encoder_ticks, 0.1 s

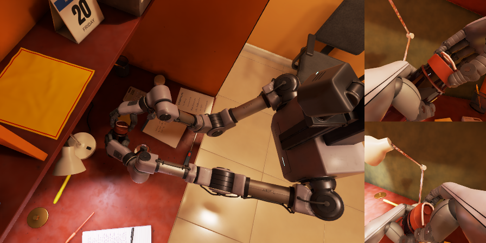R joints 46 -11 87 -2 -78 30, 717 -145 236, 30 43 -85, 93 -32 17, 53, tips 14 16 124, 24 83 126, 5 85 125, -13 77 122, -34 77 110. L joints 59 -20 35 52 -40 -9, 744 -146 159, 4 -86 -51, -94 14 -30, 26, tips 16 -22 123, 22 -66 124, 5 -60 122, -12 -64 120, -34 -77 108. Torso joints 339. Base. Camera 616 215 1125, -16 -39 -91, -99 8 14
2569,1920,3033,2021,1157,2389,53,14,16,124,24,83,126,5,85,125,-13,77,122,-34,77,110,2721,1825,2445,2645,1588,1943,26,16,-22,123,22,-66,124,5,-60,122,-12,-64,120,-34,-77,108,339,0,0,2048

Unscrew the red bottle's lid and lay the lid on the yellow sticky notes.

2550,2000,3058,2269,1208,2119,38,20,55,111,22,58,121,5,69,122,-14,76,122,-35,77,110,2725,1825,2442,2646,1587,1941,11,18,-49,116,21,-48,119,5,-60,122,-13,-60,119,-38,-74,108,339,0,0,2048
